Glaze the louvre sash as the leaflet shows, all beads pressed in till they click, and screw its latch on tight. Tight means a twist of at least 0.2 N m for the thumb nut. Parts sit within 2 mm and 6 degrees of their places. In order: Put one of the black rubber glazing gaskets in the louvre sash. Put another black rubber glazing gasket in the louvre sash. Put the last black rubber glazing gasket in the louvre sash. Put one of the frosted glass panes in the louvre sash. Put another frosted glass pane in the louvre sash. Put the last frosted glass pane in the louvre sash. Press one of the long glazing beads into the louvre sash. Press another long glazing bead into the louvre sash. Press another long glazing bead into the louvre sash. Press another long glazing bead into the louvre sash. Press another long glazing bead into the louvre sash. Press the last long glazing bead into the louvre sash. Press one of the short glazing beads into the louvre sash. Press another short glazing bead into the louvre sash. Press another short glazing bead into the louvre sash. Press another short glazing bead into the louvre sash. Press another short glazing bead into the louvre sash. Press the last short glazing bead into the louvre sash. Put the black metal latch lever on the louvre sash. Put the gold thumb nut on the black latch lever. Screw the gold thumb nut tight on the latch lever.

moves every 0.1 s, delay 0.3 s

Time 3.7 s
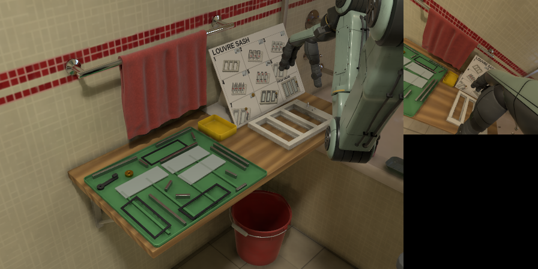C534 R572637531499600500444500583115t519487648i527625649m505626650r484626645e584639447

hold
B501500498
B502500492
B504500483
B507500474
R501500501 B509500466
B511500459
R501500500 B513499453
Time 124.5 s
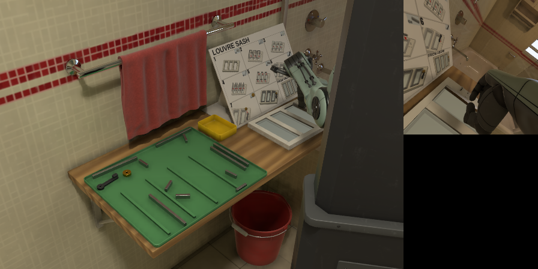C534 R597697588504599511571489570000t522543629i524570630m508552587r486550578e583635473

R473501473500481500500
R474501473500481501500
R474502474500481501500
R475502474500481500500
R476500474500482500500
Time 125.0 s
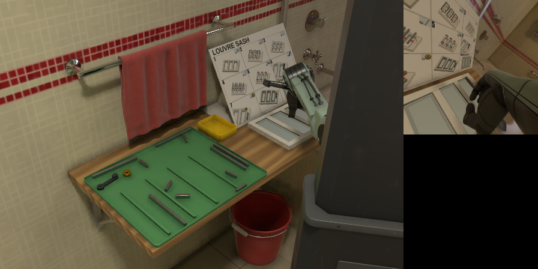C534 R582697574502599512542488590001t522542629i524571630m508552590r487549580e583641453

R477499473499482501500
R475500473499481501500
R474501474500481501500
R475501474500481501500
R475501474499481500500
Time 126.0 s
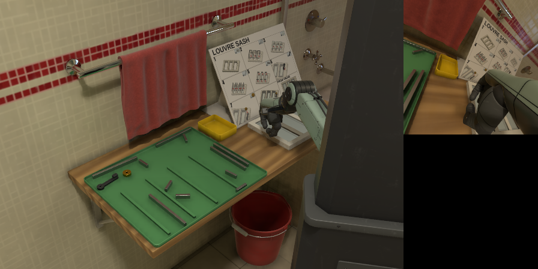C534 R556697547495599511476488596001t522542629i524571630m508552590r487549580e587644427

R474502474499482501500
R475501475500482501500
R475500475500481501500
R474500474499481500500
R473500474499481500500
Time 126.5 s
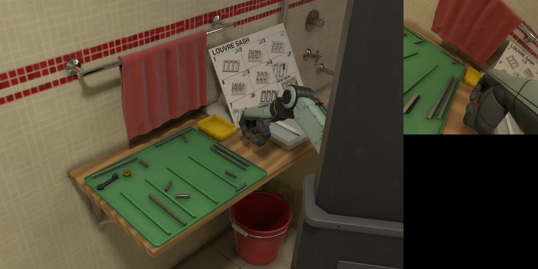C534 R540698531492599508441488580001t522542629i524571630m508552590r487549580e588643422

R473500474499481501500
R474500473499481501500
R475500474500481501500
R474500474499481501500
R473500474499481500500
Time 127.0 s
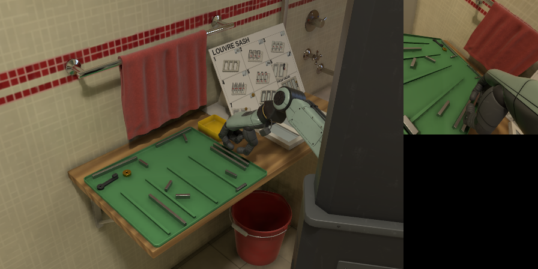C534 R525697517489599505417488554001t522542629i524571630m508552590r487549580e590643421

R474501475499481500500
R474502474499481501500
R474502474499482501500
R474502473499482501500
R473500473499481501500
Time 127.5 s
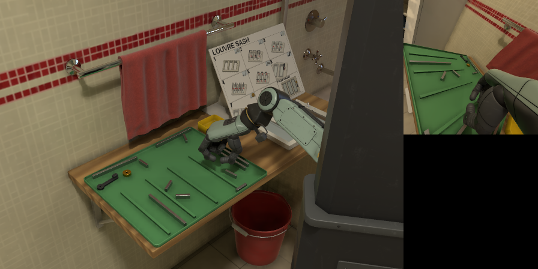C534 R511697503489599502403489522001t522542629i524571630m508552590r487549580e589643425

R474500473499481500500
R474500474500481500500
R473500474499481501500
R472499474499481501500
R473499474499481500500
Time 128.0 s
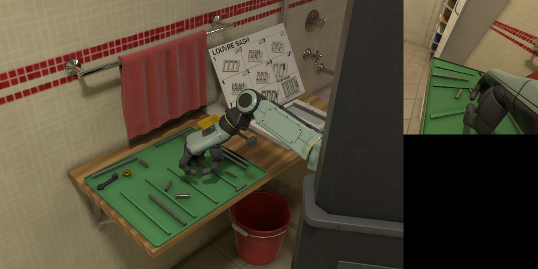C534 R497698488489599498402488487001t522542629i524571630m508552590r487549580e586644431

R474500475499482500500
R475500477499483501500
R479505481499486501500
R486515488499491500500
R493518493499495500500
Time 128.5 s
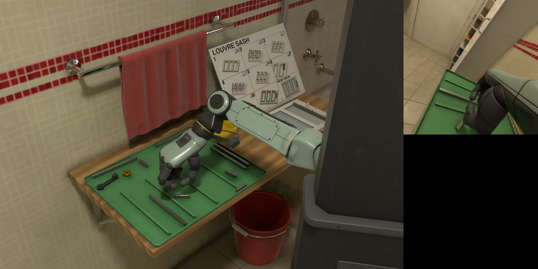C534 R482697474490599494412488453001t522542629i524571630m508552590r487549580e577643439

R498510497
hold
hold
R500500500
R499502500
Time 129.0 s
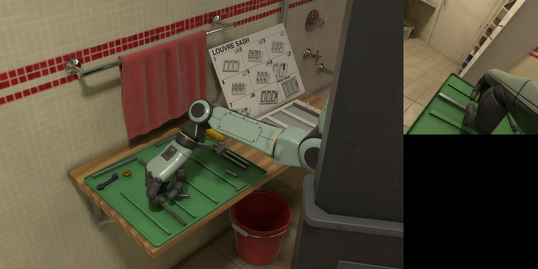C534 R475703468491599492421488440001t522542629i524571630m508552590r487549580e570642443

R499507500
R500508500
hold
hold
hold
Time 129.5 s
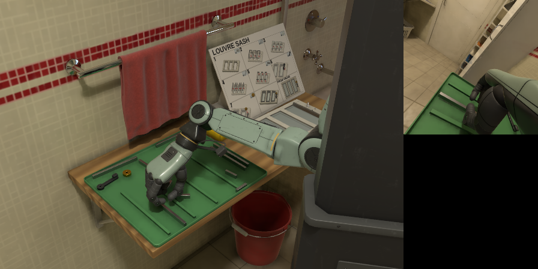C534 R475704468490599492421487440001t522542629i524571630m508552590r487549580e570642443

hold
R500507500501500500500
R500514500
R500514500
R499510500
hold
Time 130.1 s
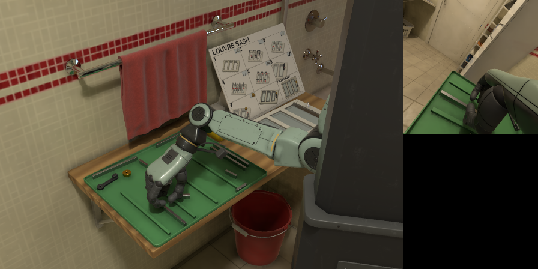C534 R475707468490599492421488440001t522542629i524571630m508552590r487549580e570642443

R500501500
hold
hold
Rt500504500i500497500
Rt500505500i500495500
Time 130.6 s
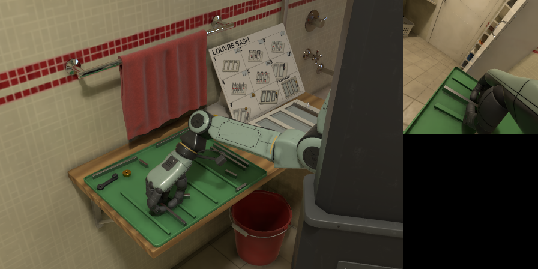C534 R475711468490599492421488440001t522542629i524571630m508552590r487549580e569642443

Rt500505500i501495500
Rt500499500i500499500
Rt500501498i500498498m500500499r500500499
Rt501504497i501496497m500499496r500500496
R500499500
R500497500t501505498i501496498m500500496r500500496
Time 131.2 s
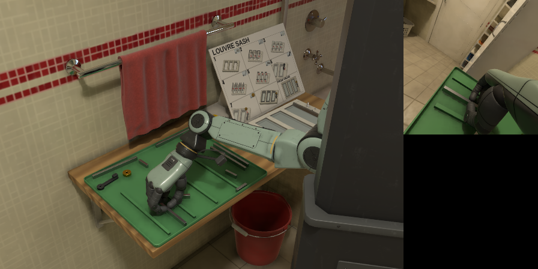C534 R475711468490599493421488440000t522545629i524568631m508552590r487549580e569642443

R500494500m500500496r500500497
R500491500m500500496r500500497
R501484500m500500496r500501497
R502474501
R507472506500505500500m500500496r500501497
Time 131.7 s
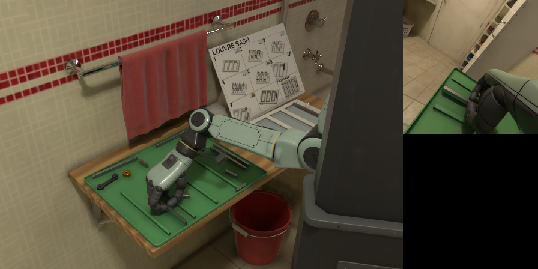C534 R475709468490599493421488440000t522545628i525567630m508552583r487549574e570642443

R515480514500512500500
R522489520500516500500m500501497r500501497
R525496524500518500500
R525499525500519499500
R524500525500519499500m500501499r500501499
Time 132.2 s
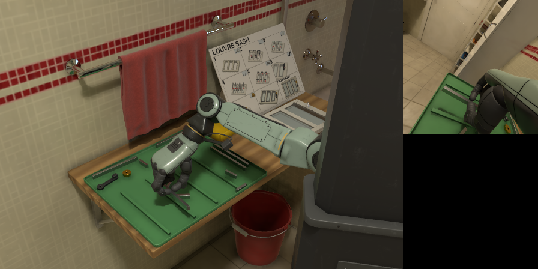C534 R480698472489599494414488450000t522545628i525567630m508552578r487550569e574643440

R523500525500519500500
R524500524500518499500
R524501524501518499500
R523502524501519499500
R524502524501519499500
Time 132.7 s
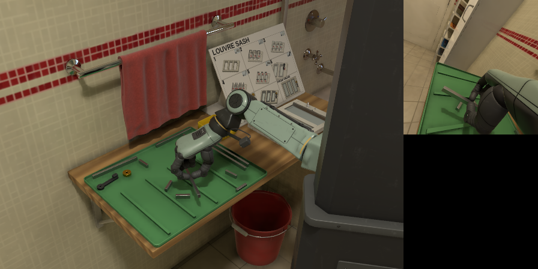C534 R493697485488599497402487483000t522545628i525567630m508554576r487552567e584644433

R524502524501519499500
R524502524501519500500
R525501524500519500500
R525500524500519499500
R524500525501519499500
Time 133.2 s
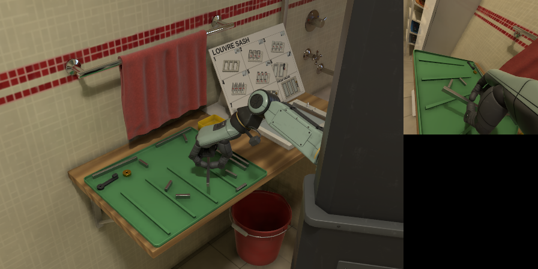C534 R506697499488599502402488518000t522545628i525567630m508554576r487552567e589643425

R524501526501518499500
R525501527501518499500
R526500526501519499500
R526500525500519499500
R525500525500519499500
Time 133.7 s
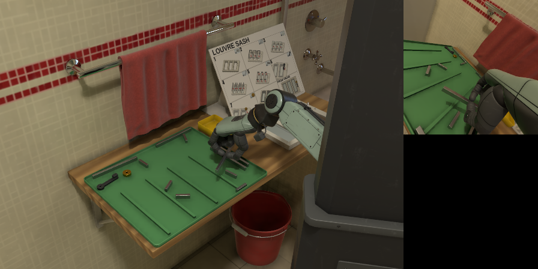C534 R520697512489599505415488551000t522545628i525567630m508554576r487552567e591643421

R524501525501519499500
R524500525501519499500
R523500526501519499500
R524500526500519499500
R524500525500519499500
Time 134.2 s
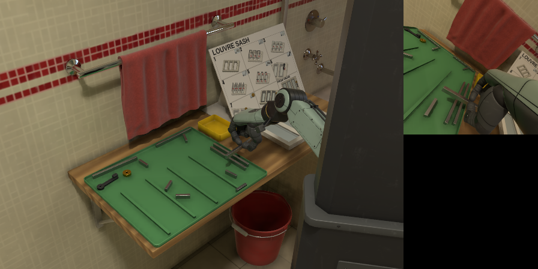C534 R534697526492599508438489578000t522545628i525567630m508554576r487552567e590643420

R524500525501519499500
R524500526501519499500
R524500526500519499500
R524501526500519499500
R524500527500519499500
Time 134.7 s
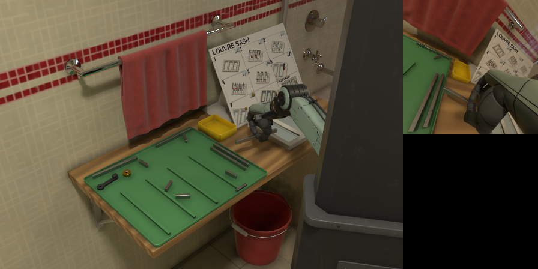C534 R548697540495599510469489594000t522545628i525567630m508554576r487552567e588643424

R523500526500518499500
R523499525501518499500
R524499525500519499500
R524500525500519499500
R524500525500519499500
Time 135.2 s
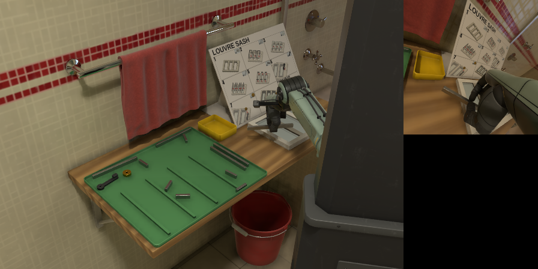C534 R561697554499599510503490599000t522545628i525567630m508554576r487552567e585644433

R523501525500519499500
R523501525500519499500
R524500525500519499500
R524500525500518499500
R518500520500514499500
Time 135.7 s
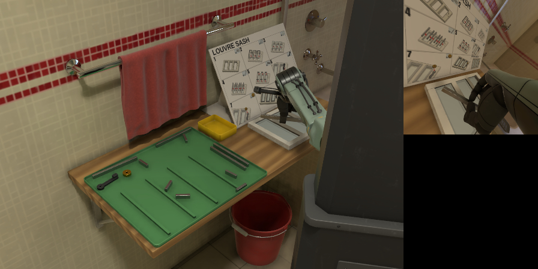C534 R573697565502600510535490593000t522545628i525567630m508554576r487552567e583642446

R508499510500507499500
hold
hold
R500500499
hold
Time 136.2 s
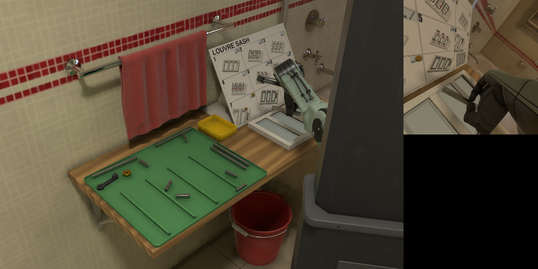C534 R583697576505600508559490580000t522545628i525567630m508554576r487552567e581639460

hold
R500501500
hold
hold
hold
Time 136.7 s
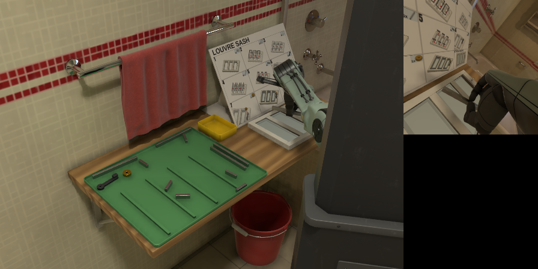C534 R583697576505599508559490580000t522545628i525567630m508554576r487552567e581639460

R510501511500508500500
R521501522500516500500
R524499525500518500500
R521501522500516500500
R516506516500513500500
R511512510500509499500
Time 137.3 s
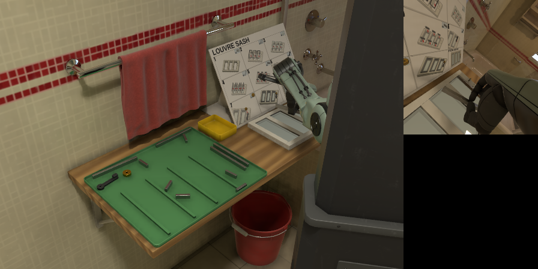C534 R586698579506599508565490575000t522545628i525567630m508554576r487552567e580637467

R506514505
R502511502
R500506500
hold
hold
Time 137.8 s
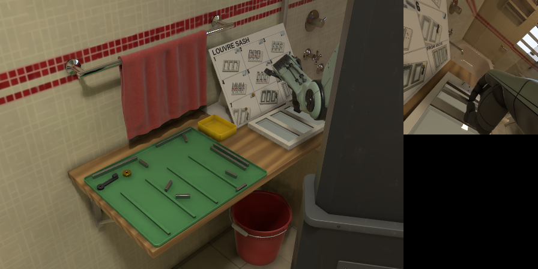C534 R595702588508600506581490557000t522545628i525567630m508554576r487552567e580631481

hold
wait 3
R500499500
hold
hold
hold
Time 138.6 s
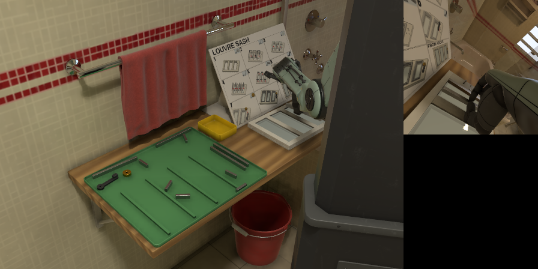C534 R595704588508599506581490558000t522545628i525567630m508554576r487552567e579630481

R497505498500501498500
R495509496501502496500
R495508497
R498504500501501500500
R499502501501500501500
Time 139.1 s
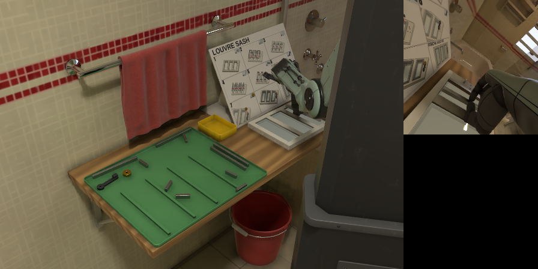C534 R595705588510599506581488557000t522545628i525567630m508554576r487552567e579630481

R499501501501500501500
R499502500502500502500
R499502500503500502500
R498501499
R498500498
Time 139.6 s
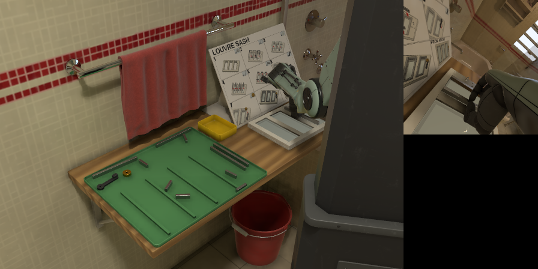C534 R594707588510599508582487555000t522545628i525567630m508554576r487552567e578630481

R498501498
R499503499
R499505499
R500507499
R500509499t502503499i501494497
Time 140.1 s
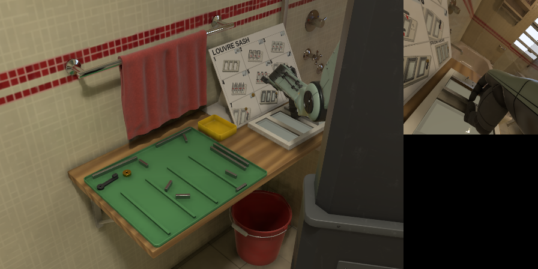C534 R593708587509599511582486555000t522546628i525568631m508554576r487552567e578631479

R499509500
R499508499499500501500
R499506499
R500503499
R500500499
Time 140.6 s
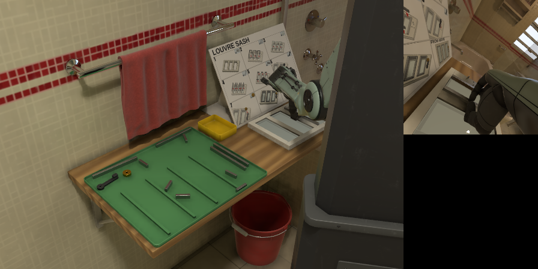C534 R593709587509599511582486555000t522546627i525568630m508554576r487552567e578631480

R500499500
R500498500
R500497499
R500495499
R500491499
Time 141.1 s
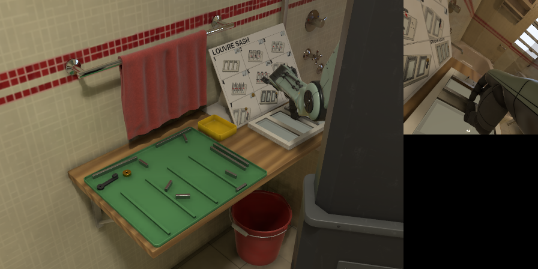C534 R593708587508599510582487555000t523546628i525568631m508554576r487552567e578631480

R499487499
R499490499t499504498i500496499
Rt499503499i500498500
hold
Rt500503499i500497499
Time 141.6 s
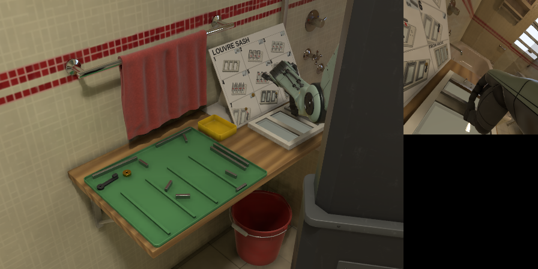C534 R593705587508599511582487555000t524548628i526564628m508554576r487552567e579632478

hold
Rt500504498
R499493499500499500500t500503499i500498499m500500501r500500501
R496481498500498500500t500500499i500501500m500499506r500498505
R486480493500494500500t499497501i499504501m500499512r500497508
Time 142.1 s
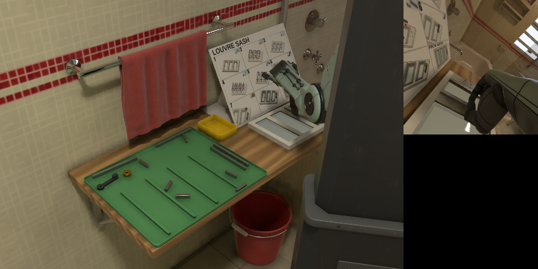C534 R593704587508599510582487555000t523548628i525563629m508554576r487552567e579632478

R473490485500487500500t499496501i499505501m500500508r500499507
R465499480500483499500t500497501m500500503r500499507
R463501479500482499500m500500503r500499505
R463501479499482500500
R463500480499482501500r500500501
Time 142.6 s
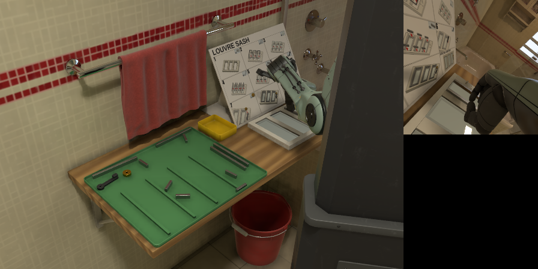C534 R585697583507599512574487566000t522545628i524568630m508553586r487549576e578635471

R463500480499481500500m500500502
R463500480500481500500
R463500479500482501500
R463501479499482501500
R464502479499482500500
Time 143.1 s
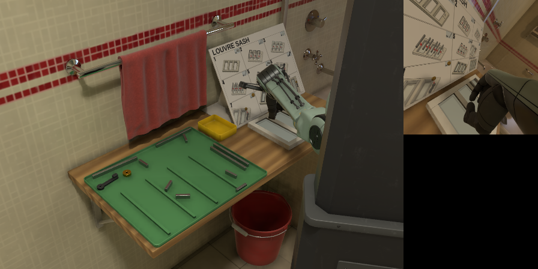C534 R564697572504599513547487588000t522544629i524569631m508552589r487548580e578640456

R464502480500482500500
R463501480500482501500
R462500480499481501500
R460500482499481500500
R458500485500482500500
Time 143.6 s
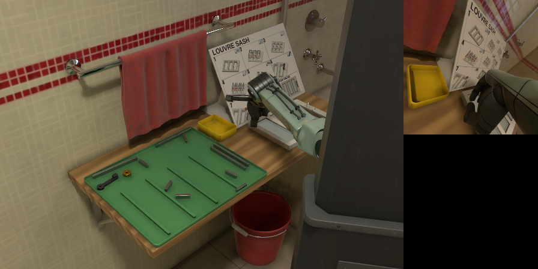C534 R544698560500599513514487598000t522544629i524569631m508552590r487548580e579642445

R454500490500482501500
R451499495499482501500
R449499501499483501500
R447500506500485501500
R447501508500485500500
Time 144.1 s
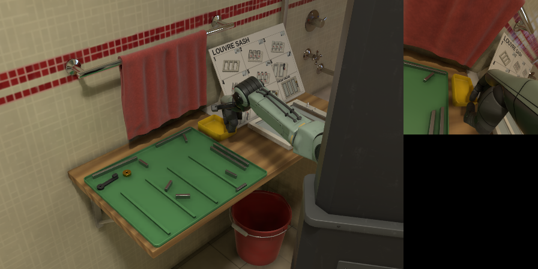C534 R521697552497599513480487597000t522544629i524569631m508552590r487548580e578643443

R448501508500485500500
R449500508500486501500
R451500508500487501500
R460505507500489501500
R475515504500493501500
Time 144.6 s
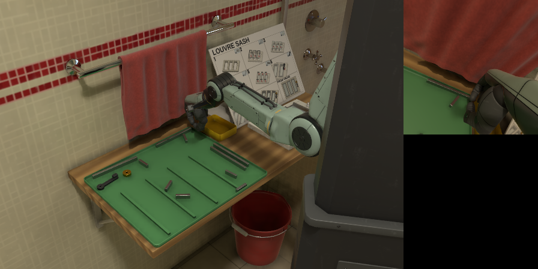C534 R492698556494599511453487587000t522544629i524569631m508552590r487548580e567639456

R488520501499497501500
R496516501500499501500
R499509501
hold
hold
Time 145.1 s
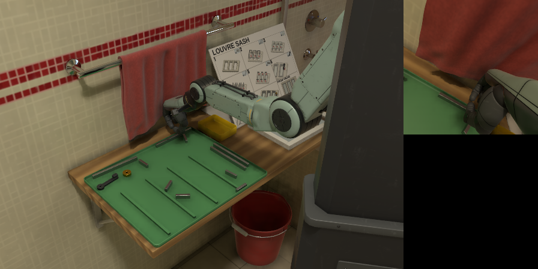C534 R477703558493599510441488580000t522544629i524569631m508552590r487548580e556633466

hold
hold
hold
hold
hold
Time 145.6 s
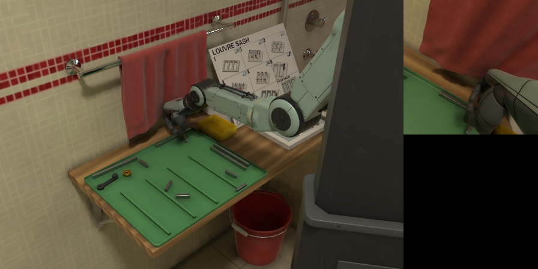C534 R477705558492599510441487580000t522544629i524569631m508552590r487548580e556632467

hold
hold
hold
hold
hold
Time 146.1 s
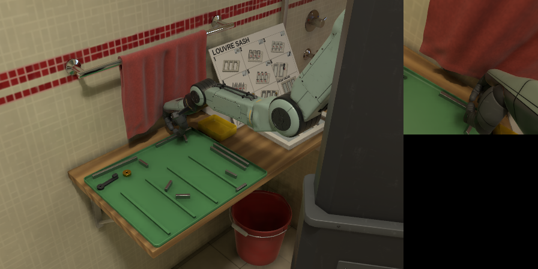C534 R477705558492599510441487580000t522544629i524569631m508552590r487548580e556632467

hold
hold
hold
hold
R501501500
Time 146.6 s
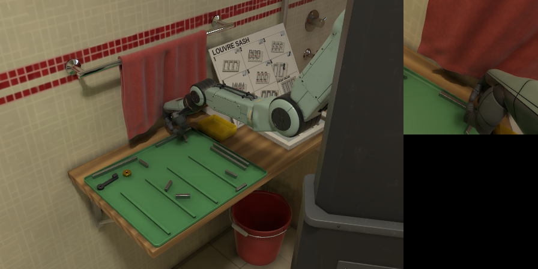C534 R477705558492599510441487580000t522544629i524569631m508552590r487548580e556632467

R501507500
R501512500
R501511500
R501508500
R500504500500500500500
hold
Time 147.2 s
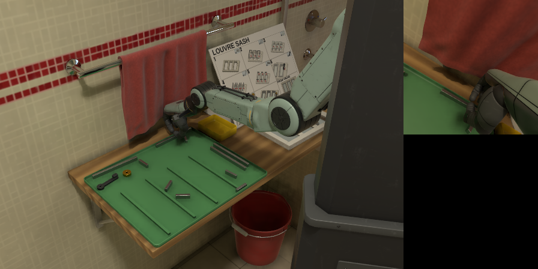C534 R477708558492599510441487580000t522544629i524569631m508552590r487548580e556632467

R500500500
hold
hold
hold
hold
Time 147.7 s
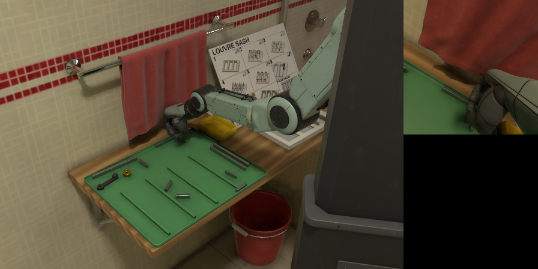C534 R477710558492599510441487580000t522544629i524569631m508552590r487548580e555632468

hold
hold
Rt500502500i500498500
Rt500505500i501495500
hold
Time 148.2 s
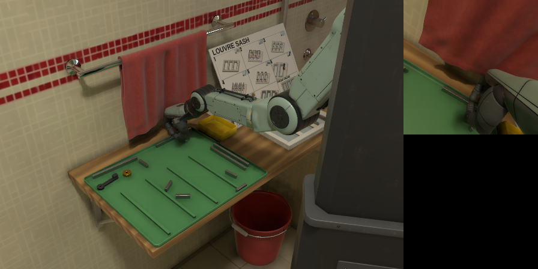C534 R477711558492599510441487580000t522544629i524569631m508552590r487548580e555632468

Rt500501499i500499499
Rt500504497i500496497m500500498r500500498
Rt500506496i501493496m500499496r500500496
R500499500
R500493501m500500496r500500496
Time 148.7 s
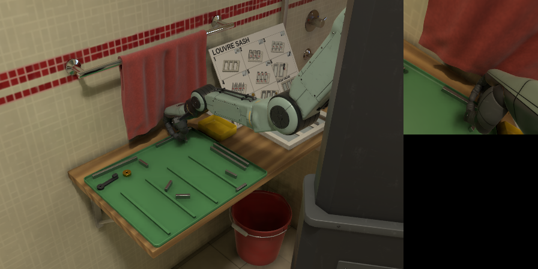C534 R477710558492599510441487580000t523546630i525568632m508552590r487548580e555632468

R500488501m500500496r500500497
R500489501m500500496r500500497
R500493500m500500496r500501497
R500496500
Rm500500496r500501497
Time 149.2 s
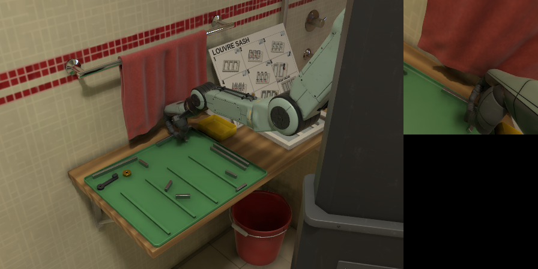C534 R477708558492599510441487580000t522546629i524567631m508552584r487548574e556632467

hold
Rm500501497r500501497
hold
hold
Rm500501499r500501499
